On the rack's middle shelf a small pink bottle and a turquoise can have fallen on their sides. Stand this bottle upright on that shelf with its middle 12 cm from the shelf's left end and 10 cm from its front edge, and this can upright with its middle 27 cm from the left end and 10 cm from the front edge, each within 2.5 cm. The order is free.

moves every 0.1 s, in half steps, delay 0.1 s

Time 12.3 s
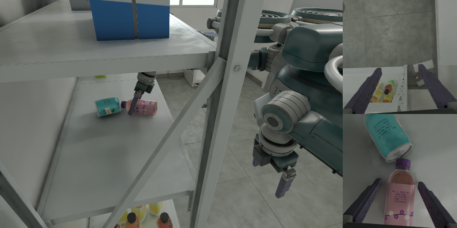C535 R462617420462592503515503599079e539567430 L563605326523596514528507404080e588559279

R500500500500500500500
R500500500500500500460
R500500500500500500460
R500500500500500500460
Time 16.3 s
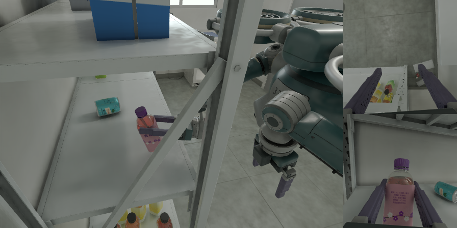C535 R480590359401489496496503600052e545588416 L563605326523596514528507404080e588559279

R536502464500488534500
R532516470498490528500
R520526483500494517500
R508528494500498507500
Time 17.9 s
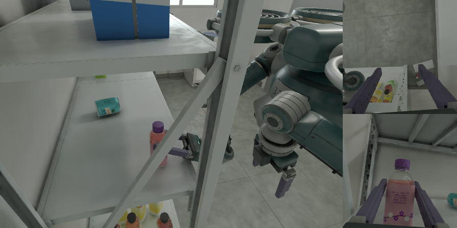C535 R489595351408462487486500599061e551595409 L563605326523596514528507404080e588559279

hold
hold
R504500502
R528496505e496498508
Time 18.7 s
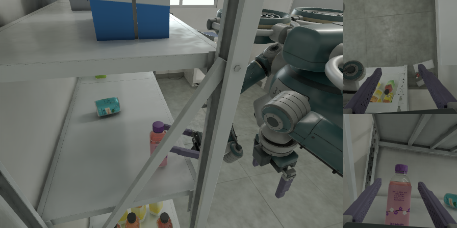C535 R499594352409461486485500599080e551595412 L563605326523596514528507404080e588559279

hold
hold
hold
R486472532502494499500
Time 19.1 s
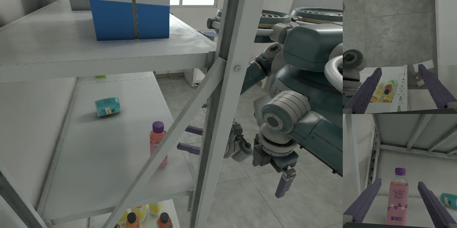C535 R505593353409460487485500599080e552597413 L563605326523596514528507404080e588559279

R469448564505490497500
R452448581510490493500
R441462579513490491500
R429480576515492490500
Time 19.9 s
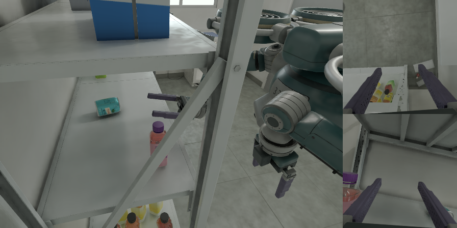C535 R483584379407477472475487596080e546579448 L563605326523596514528507404080e588559279

R414524569521496478500e512460541
R417526569523498477500
R420526570523496477500
R422532570521496475500
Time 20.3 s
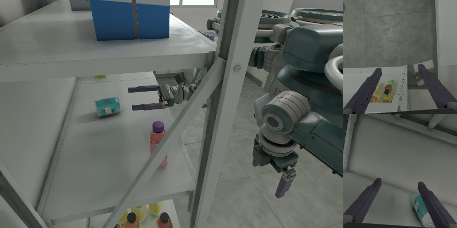C535 R464588394405496468469477592080e548570457 L563605326523596514528507404080e588559279

R424536572520496473500
R430536570519496474500
R441530562518498477500
R465518540512500486500
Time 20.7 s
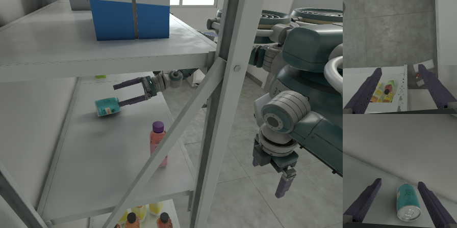C535 R448595409408518465461470587080e548566457 L563605326523596514528507404080e588559279

hold
R498504501502500499500
hold
hold
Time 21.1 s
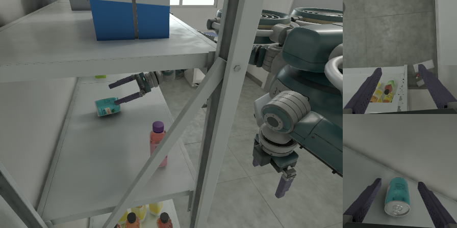C535 R444597414409525466459468585080e546564455 L563605326523596514528507404080e588559279

hold
hold
R483528500500502490500
R470554502500506480500
R469560505504508478500
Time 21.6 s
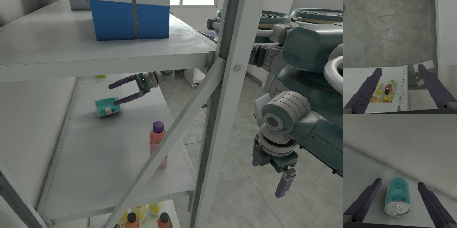C535 R442600414410528466458469586080e545565453 L563605326523596514528507404080e588559279

R477556509506506481500
R483546507507506483500
R489536505507506485500
R492516503
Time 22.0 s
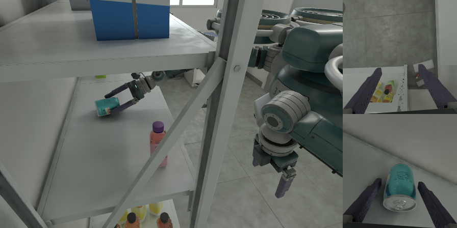C535 R437612416414542471458472586080e540567440 L563605326523596514528507404080e588559279

hold
hold
R500500500500500500460
R500500500500500500460
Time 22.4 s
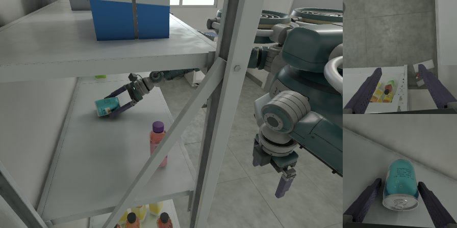C535 R436614416415545473458472587080e540569436 L563605326523596514528507404080e588559279

R500500500500500500460
R500500500500500500460
R499500498500500500460
R500500500500500500490
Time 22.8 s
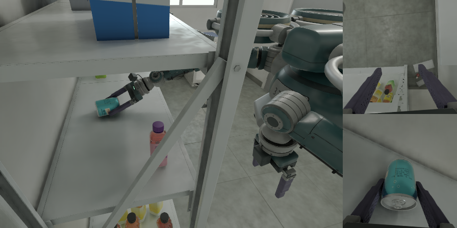C535 R436613416415545473458472587066e540569436 L563605326523596514528507404080e588559279

R500496500500500500490
R499472498494502502490
R496450498488506504500
R496460501
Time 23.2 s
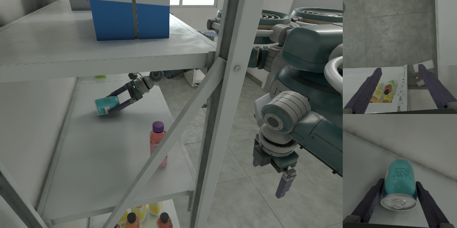C535 R436610416414544473460474588066e540567437 L563605326523596514528507404080e588559279

R499482498
hold
hold
hold
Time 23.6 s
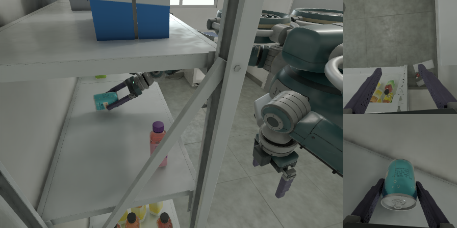C535 R436606415413542473461476589066e540563438 L563605326523596514528507404080e588559279

hold
hold
hold
R497498500
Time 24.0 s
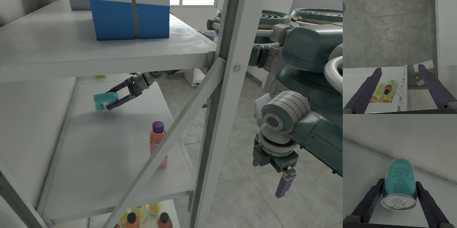C535 R436607415413542473461476589066e540563438 L563605326523596514528507404080e588559279

hold
R498496501498500501500
hold
hold
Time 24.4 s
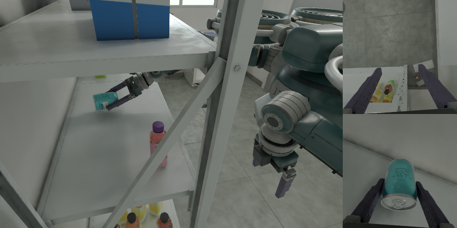C535 R435606415413542473461477589066e540563438 L563605326523596514528507404080e588559279

R500496493484508499500
R500494486469518498500
R500492483459526497500
R502494482454530498500
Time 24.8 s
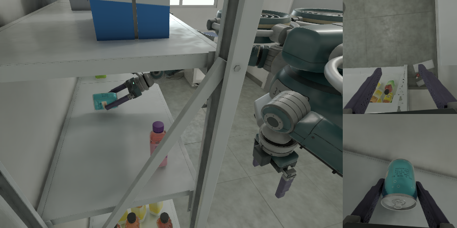C535 R435606414412539475469491595066e540563438 L563605326523596514528507404080e588559279

R505496479449532497500
R507496478447534494500
R509496479447536494500
R513496476447536491500
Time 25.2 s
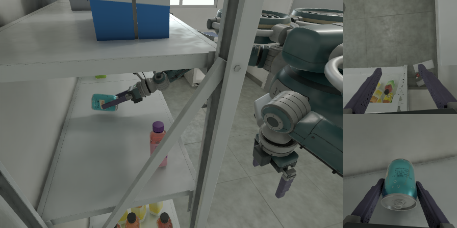C535 R437605409407534484494528596066e539562438 L563605326523596514528507404080e588559279

R518498480449534490500
R519494479447536491500
R523496481449536490500
R526496479450534489500
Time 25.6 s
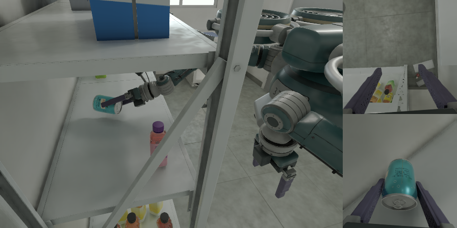C535 R441604405407537495521562576066e539562437 L563605326523596514528507404080e588559279

R528494480449534487500
R529494479449536487500
R532492480449536487500e496488491
R534494478449534487500
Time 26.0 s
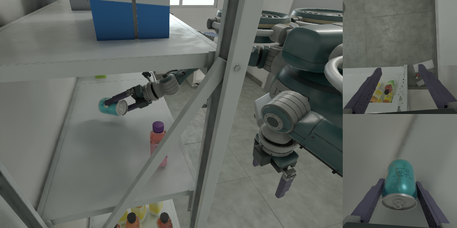C535 R447604400411546504544581539066e539562436 L563605326523596514528507404080e588559279

R535492480450534484500
R538492480451532483500
R539492482451532483500
R539492482451532483500
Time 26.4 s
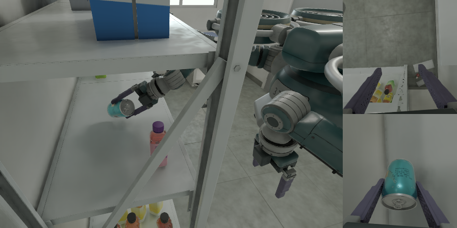C535 R455602396419558506558581495066e539560435 L563605326523596514528507404080e588559279

R540494481453532482500
R542494483452532480500
R543496484452532478500
R543498484452530478500
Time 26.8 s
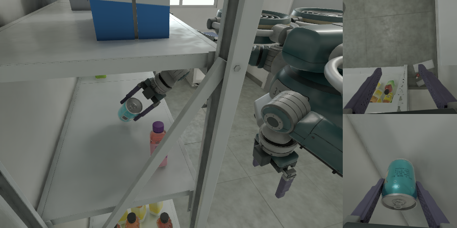C535 R464601392429571501562563454066e539559436 L563605326523596514528507404080e588559279

R543504484455528478500e503500518
R543508484455528475500e504500517 Le500498500
R543506484459528473500e505502514
R543502489462526471500e504506517
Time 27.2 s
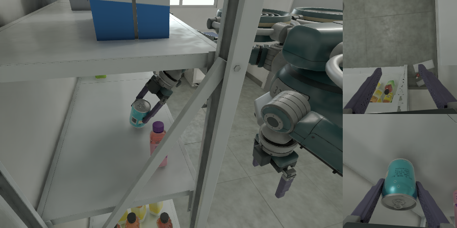C535 R474602389442581490558532425066e540559440 L563605326523596514529507404080e588558279

R539508489466524473500e504506517
R531520492474518474500
R519530496484510482500
R507532500493504490500
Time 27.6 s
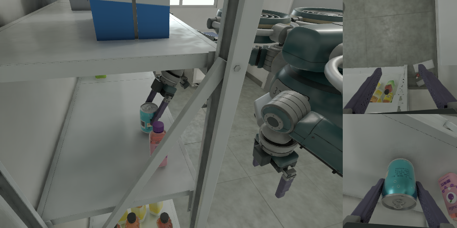C535 R481605387457588479548503412066e541561443 L563605326523596514528507404080e588559279

R501520502
hold
hold
R500498500
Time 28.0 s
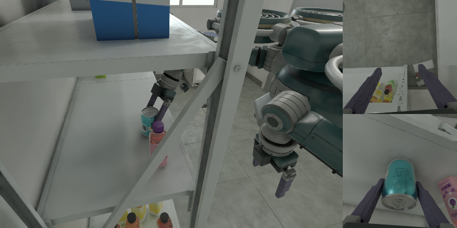C535 R482609387459588478547500412066e541563444 L563605326523596514528507404080e588559279

R500500500500502500514
hold
hold
hold
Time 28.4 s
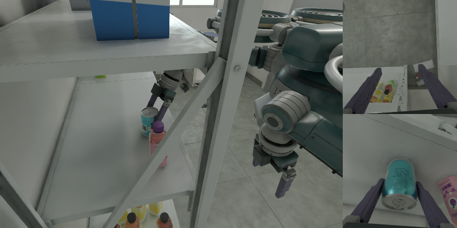C535 R482609387458588478547500412071e541563444 L563605326523596514528507404080e588559279

hold
hold
R504500502
R525494514502500496500
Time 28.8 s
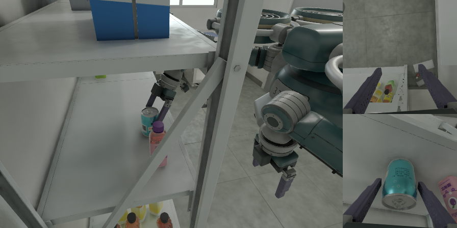C535 R482609387458588478547500412080e541563444 L563605326523596514528507404080e588559279

R550488528504500495500
R567482536504500492500
R577482539506500491500
R580488536506502491500
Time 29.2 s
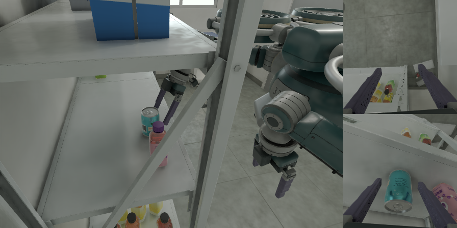C535 R493606393462590480546500411080e544562450 L563605326523596514529507404080e588559279

R574496531506504491500
R546500516505502494500
R519502506
hold
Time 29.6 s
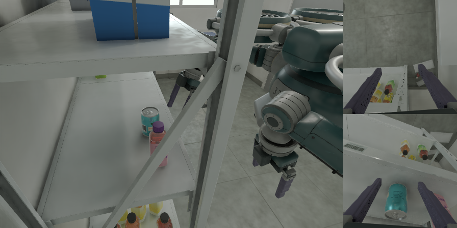C535 R505605398465592484545502411080e548561458 L563605326523596514529507404080e588559279

hold
hold
hold
hold
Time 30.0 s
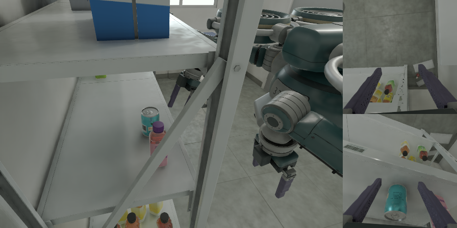C535 R505605398466593484545502411080e548561458 L563605326523596514528507404080e588559279

R502500499
hold
hold
hold
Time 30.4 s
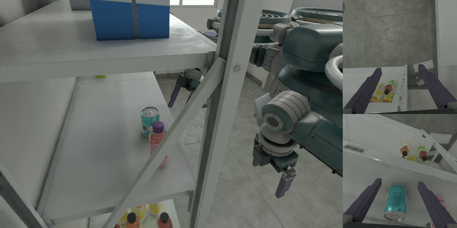C535 R505605398466593484545502411080e548561458 L563605326523596514528507404080e588559279

done
